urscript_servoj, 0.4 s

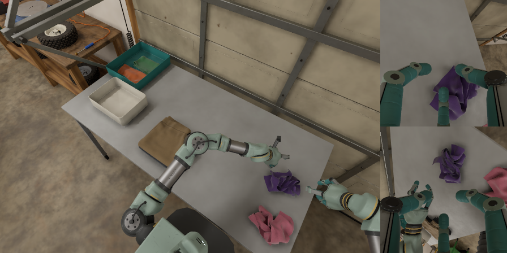R joints 124 54 -108 87 -85 83 6, 574 -282 1081, 35 41 -85, -93 6 -35, 44, tips 0 -30 146, 26 16 146, -26 15 147. L joints 107 3 -114 71 -109 44 3, 695 -104 959, 59 -38 -72, 23 -77 59, 44, tips 0 30 147, 27 -15 147, -26 -15 147. Torso joints 270. Base. Camera 41 -38 1959, 44 34 -83, 60 -80 0
servoj([2.1658, 0.9429, -1.8793, 1.5235, -1.4912, 1.4569, 0.1086]) # right
rq_move(175) # right
set_thumb([0.000, -0.030, 0.146]) # right
set_index([0.026, 0.016, 0.146]) # right
set_middle([-0.026, 0.015, 0.147]) # right
servoj([1.8723, 0.0560, -1.9976, 1.2363, -1.8961, 0.7751, 0.0546]) # left
rq_move(175) # left
set_thumb([0.000, 0.030, 0.147]) # left
set_index([0.027, -0.015, 0.147]) # left
set_middle([-0.026, -0.015, 0.147]) # left
set_torso([0.270])
set_base([0.000, 0.000, 0.0000])

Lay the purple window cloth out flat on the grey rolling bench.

servoj([2.1854, 1.0709, -1.8578, 1.6162, -1.4387, 1.5256, 0.0658]) # right
rq_move(176) # right
servoj([1.7959, -0.0127, -1.9915, 1.1777, -1.8821, 0.6704, -0.1667]) # left
rq_move(176) # left
set_index([0.027, -0.016, 0.147]) # left
set_middle([-0.026, -0.016, 0.147]) # left
